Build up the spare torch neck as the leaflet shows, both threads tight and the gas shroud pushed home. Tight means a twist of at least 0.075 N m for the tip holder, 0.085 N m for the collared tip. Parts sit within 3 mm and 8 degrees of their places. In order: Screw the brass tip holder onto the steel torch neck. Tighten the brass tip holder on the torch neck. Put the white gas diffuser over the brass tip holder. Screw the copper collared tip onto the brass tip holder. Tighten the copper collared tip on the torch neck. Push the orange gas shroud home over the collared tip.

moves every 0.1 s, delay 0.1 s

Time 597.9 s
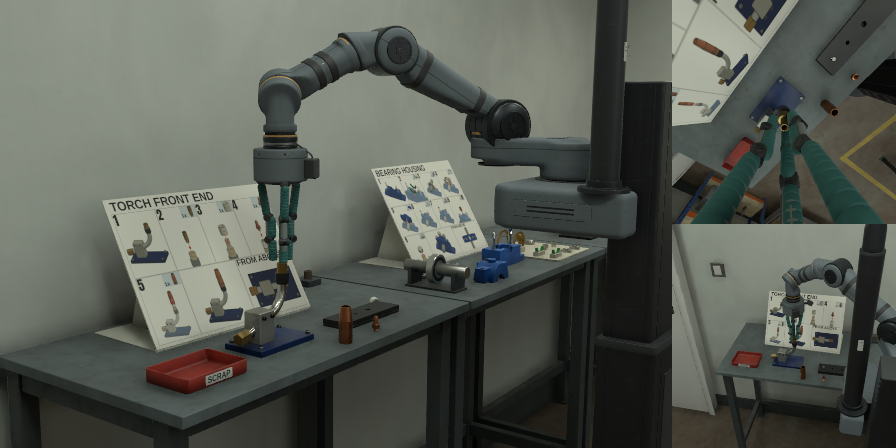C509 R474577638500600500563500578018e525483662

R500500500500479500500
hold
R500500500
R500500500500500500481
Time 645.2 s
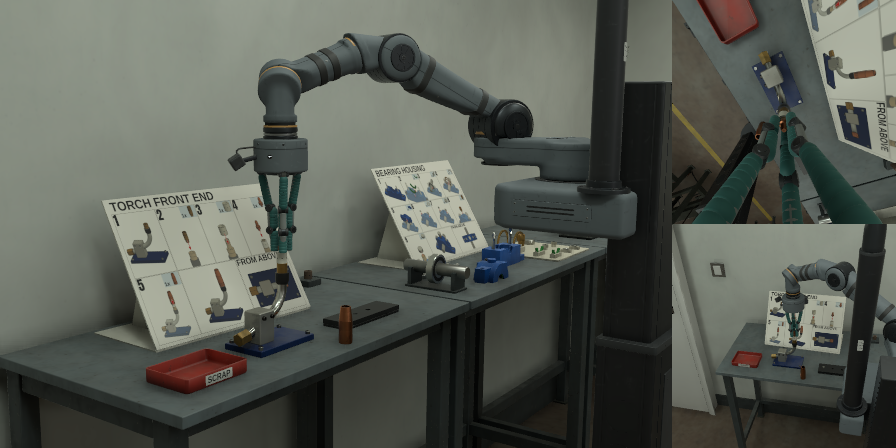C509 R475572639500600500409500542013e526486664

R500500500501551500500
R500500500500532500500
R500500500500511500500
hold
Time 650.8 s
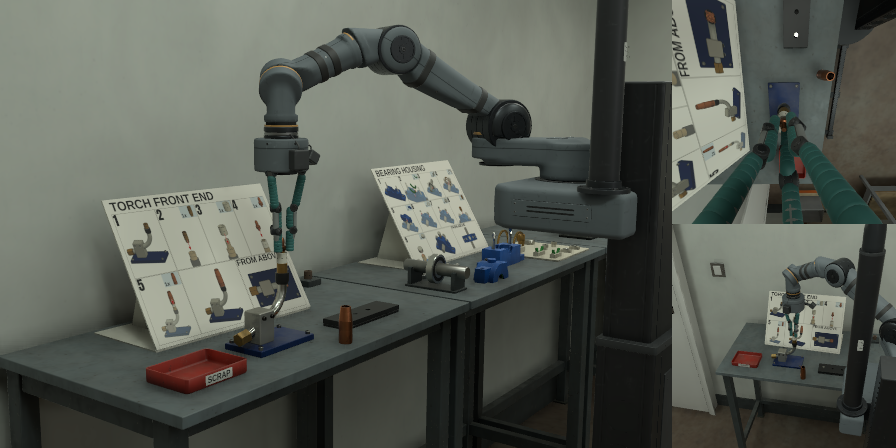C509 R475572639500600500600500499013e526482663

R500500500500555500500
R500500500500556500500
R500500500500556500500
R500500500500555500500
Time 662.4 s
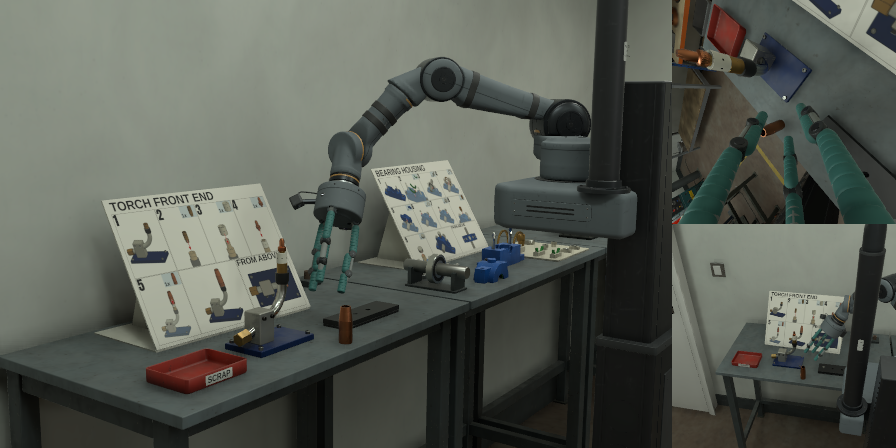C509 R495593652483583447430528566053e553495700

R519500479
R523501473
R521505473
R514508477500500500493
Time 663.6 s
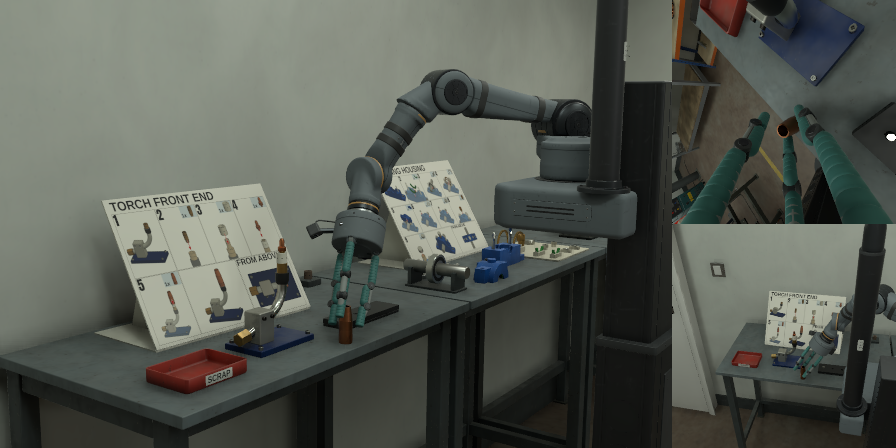C509 R504605633483583447430528566046e556502687

hold
R500499500500500500460
R500500500500500500460
R500500500500500500460
R500500500500500500460
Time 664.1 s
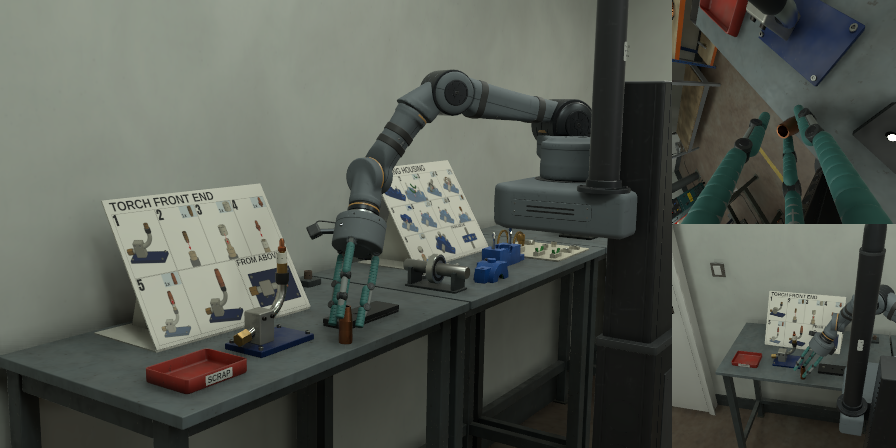C509 R504605633483583447430528566042e556502686

R500500500500500500465
hold
hold
hold
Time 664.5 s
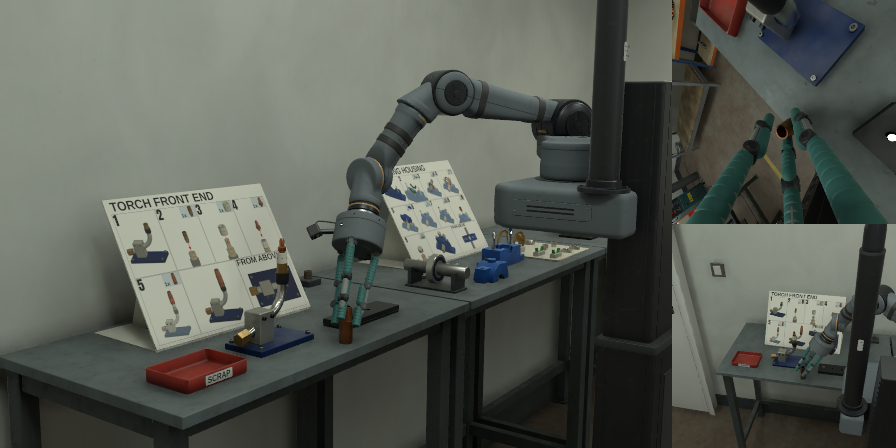C509 R504605633483583447430528566031e556502686

R500499500
R500492500
R498483500500501500500
R493470501500504499500e504478502
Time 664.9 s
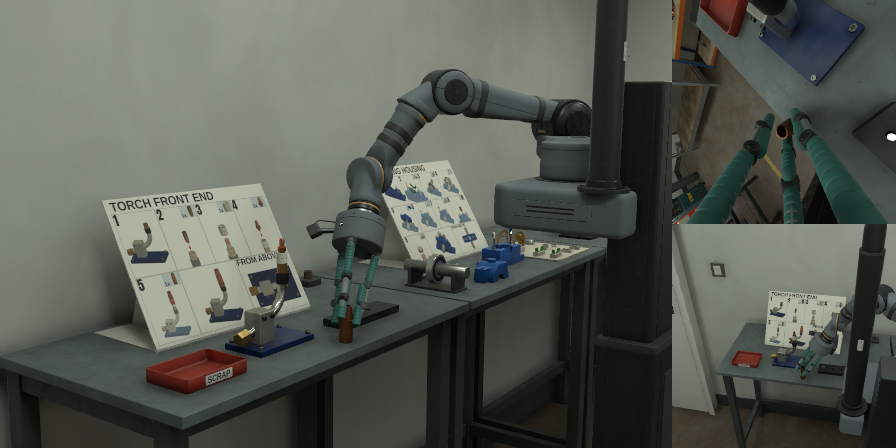C509 R504604633483583447430528566030e556501687

R487459502501508499500
R480454503501511500500
R476455503501513500500
R474454504501515499500
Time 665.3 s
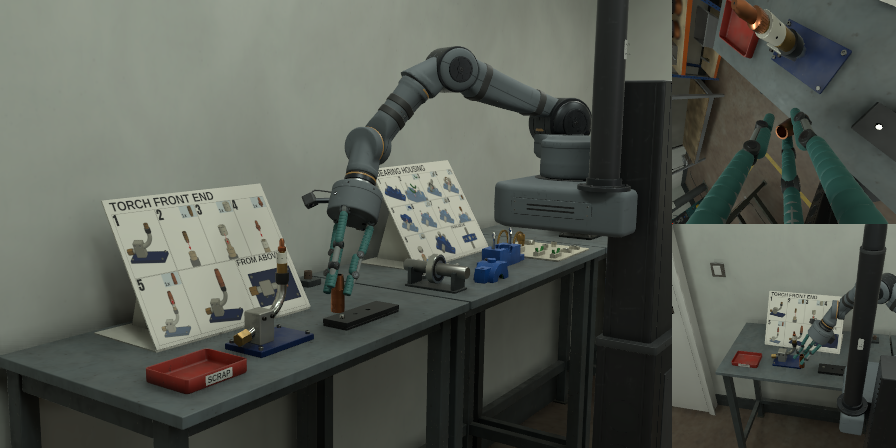C509 R499588634478584450438528573030e558489687

R474454503501515499500
R475455503500515500500e502473500
R476456503500515501500
R480462503500512501500
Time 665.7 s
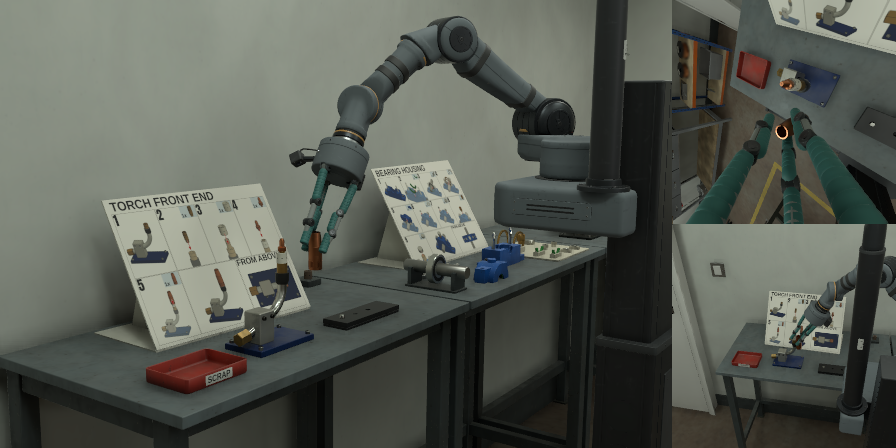C509 R488568635468584456456528585030e558475687

R483469502499510501500
R487479501499507501500
R493487501500504501500
R497494501
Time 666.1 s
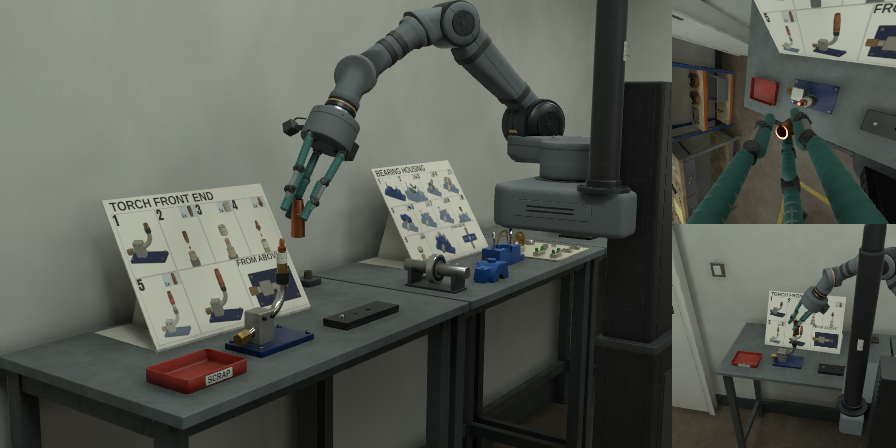C509 R480554636461583461469528591030e558468687

R499498500500501500500
hold
R500500500
hold
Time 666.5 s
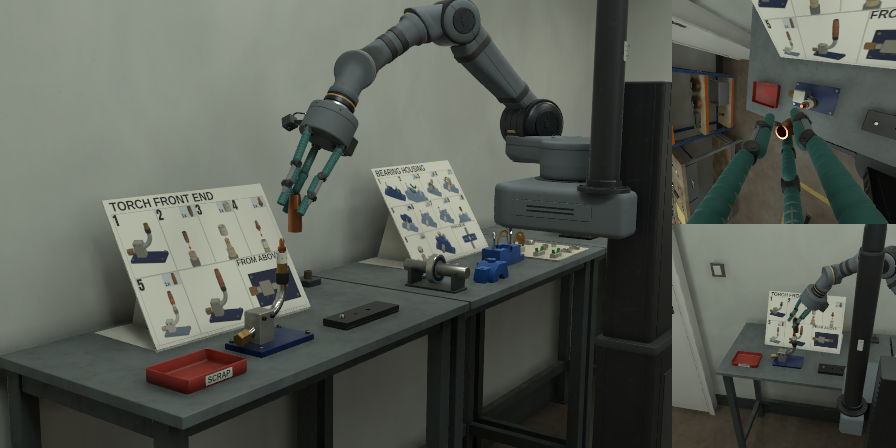C509 R479553636460583462471528592030e558467687

hold
hold
R494500500
R489502501
R485508503
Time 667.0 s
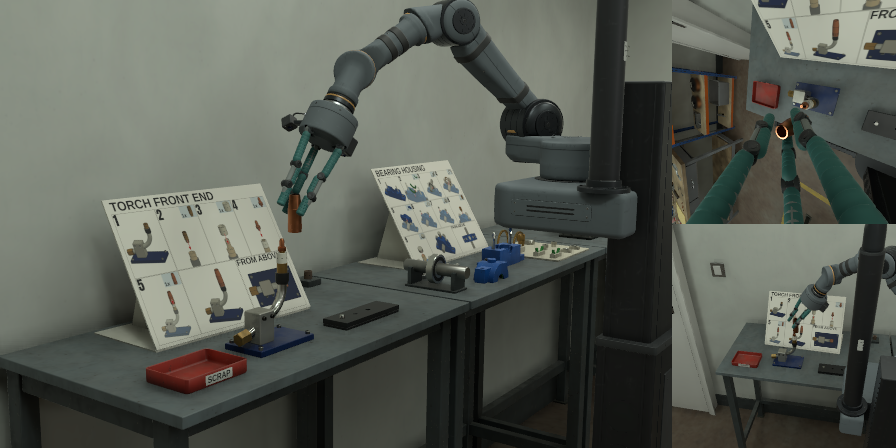C509 R479553636460583462471528592030e557467687

R485514503
R491516502
R497515501
R501512501
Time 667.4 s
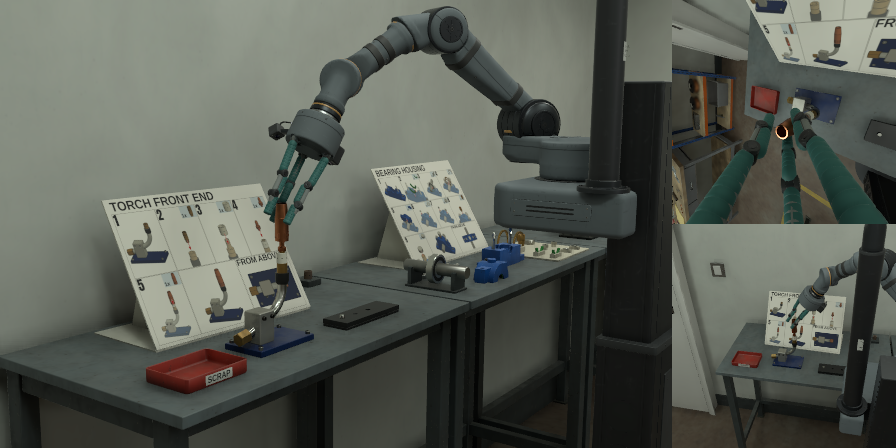C509 R473558637460583462471528591030e552472686

R501508501
R501507499
R500507498
R500506499
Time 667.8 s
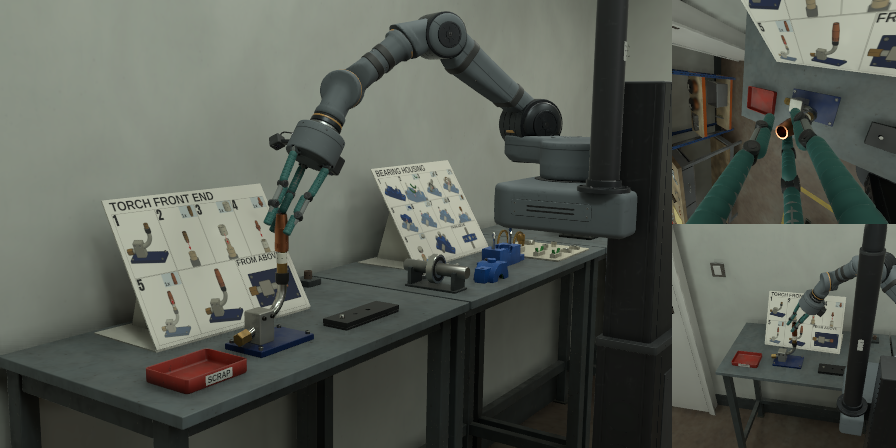C509 R473562637460583462471528592030e551474686

R500504500
hold
hold
R500500501
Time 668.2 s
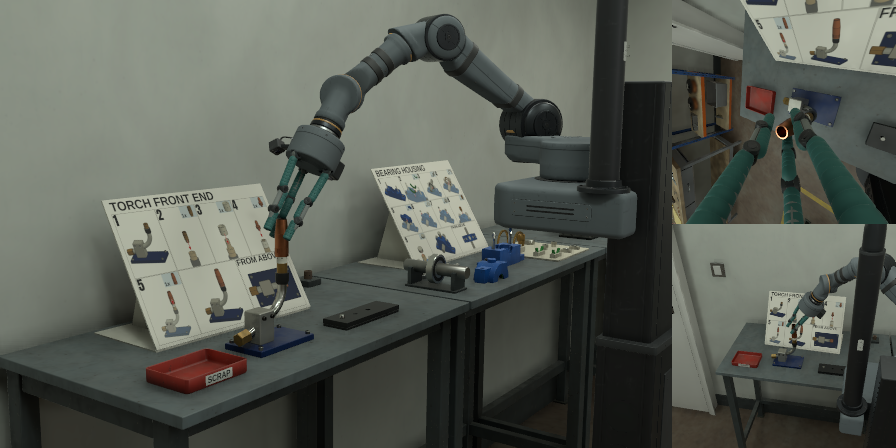C509 R473564637460583462471528592030e551475686

hold
R500501500
R500506500
R500513500
R500516500
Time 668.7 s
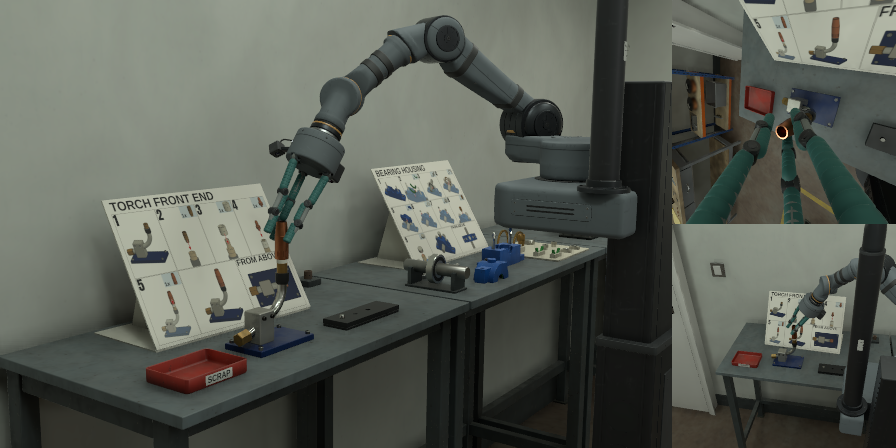C509 R473566637460583462471528592030e550476686

R501516499
R500513499
R500510500
R500510500
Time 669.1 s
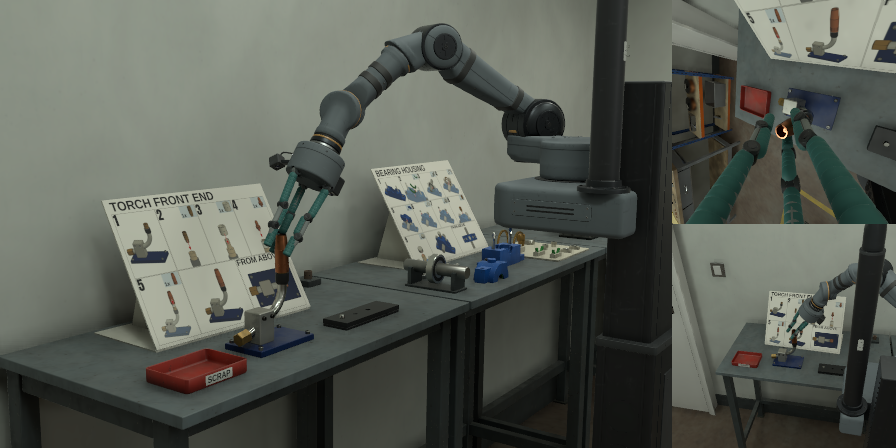C509 R473572637459583462471528591030e549479685

R500512500
R500513500
hold
hold
R500507500
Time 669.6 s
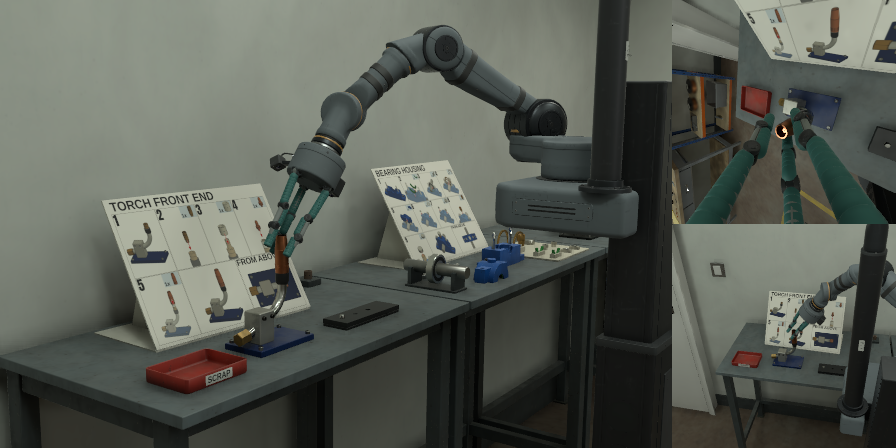C509 R473572637459582461471528591030e549480685

R500503501
R501500501
R501497501
hold
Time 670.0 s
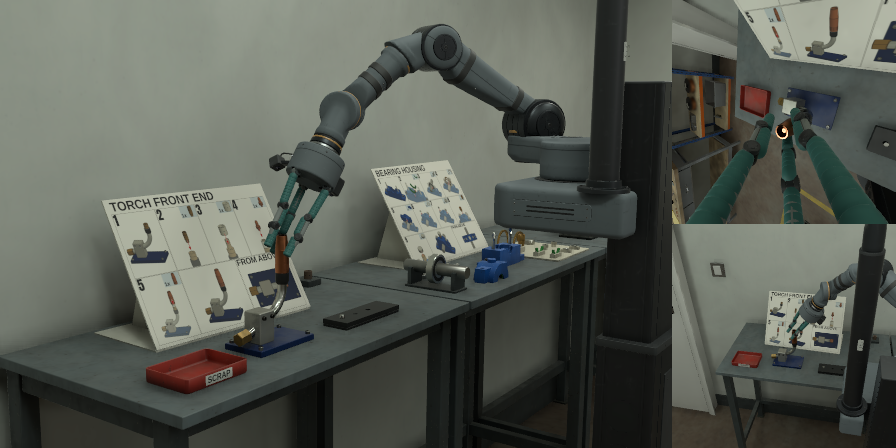C509 R473572637460583461471529591030e549480685

hold
R500497500500500501512
hold
hold
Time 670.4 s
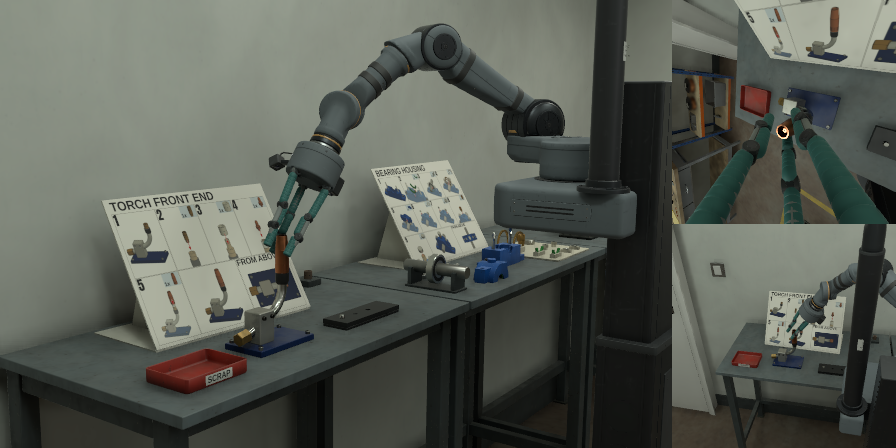C509 R473571637459583461470528591034e549479685

hold
R500500500
R500493500
R501485500500500500540
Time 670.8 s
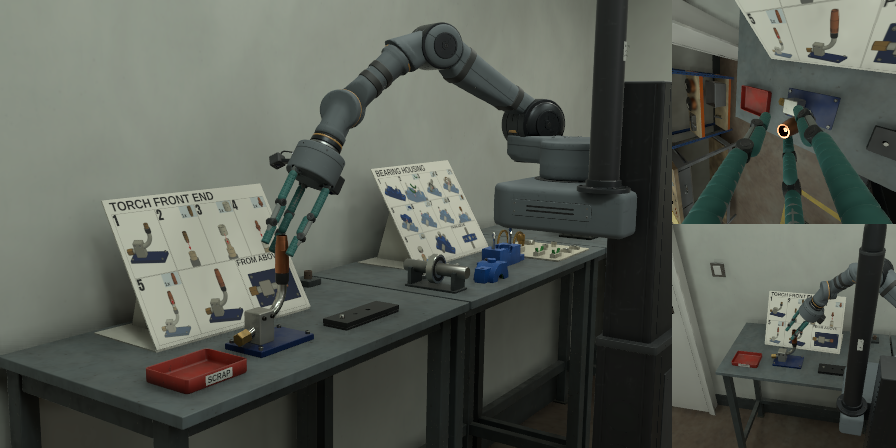C509 R473571637459583461471528591042e549479685

R503474502500500500540
R507467505500500499540e514481507
R519471514500500499540
R531481523500500500540
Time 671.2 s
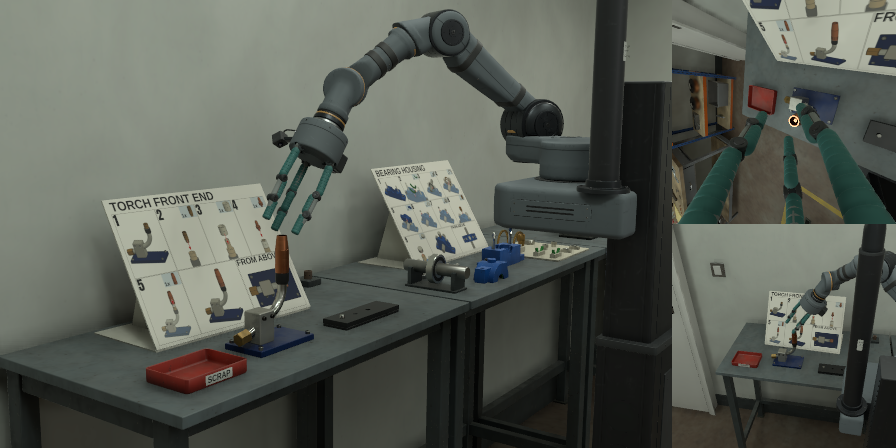C509 R475559639459583461471528591057e553473687

R537487528500500500540
R536489527500500499540
R531491523500500499540
R525494518501499499540
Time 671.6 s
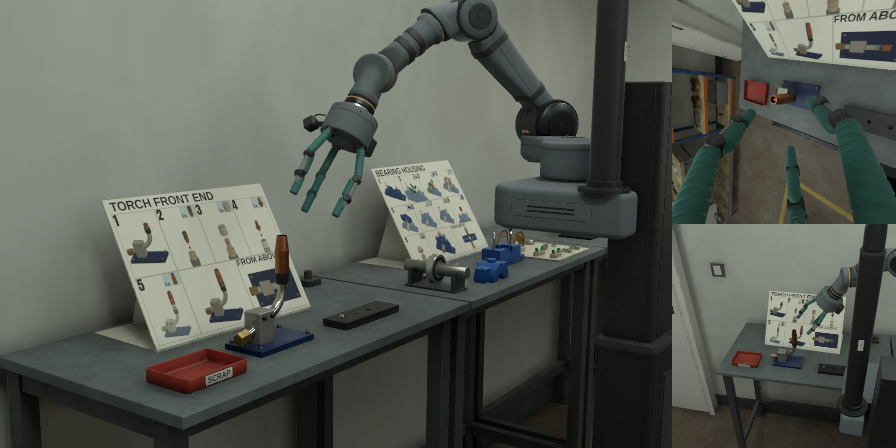C509 R490553650459583462471528592093e568464695

R517496512
R510498507
R504500504
R502501501
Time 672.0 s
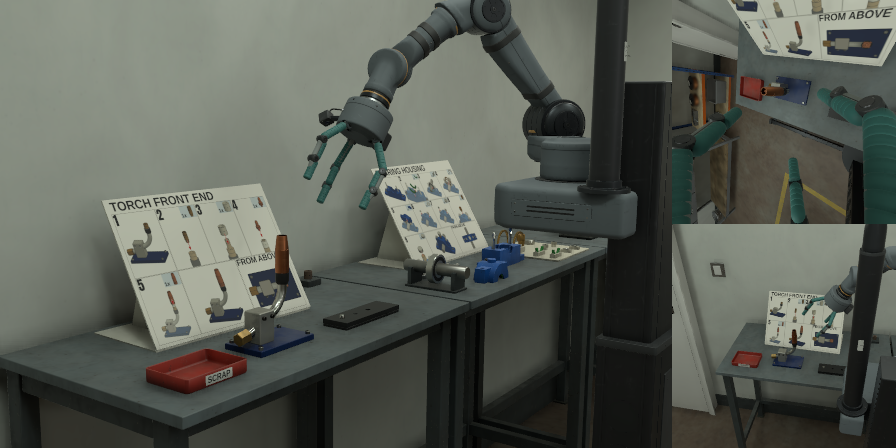C509 R497551655459583462471528592128e576460698

hold
hold
hold
hold
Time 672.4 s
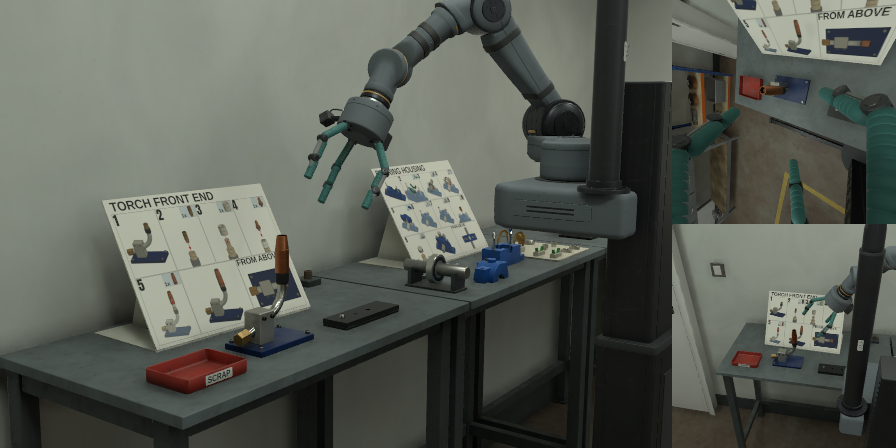C509 R497551655460583462471528592128e576460698

hold
hold
hold
hold
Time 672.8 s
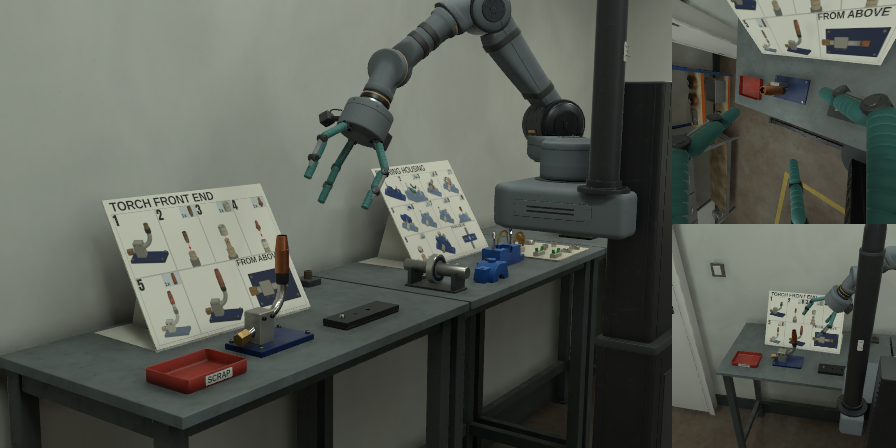C509 R497551655460583462471528592128e576460698

hold
hold
hold
hold
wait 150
done
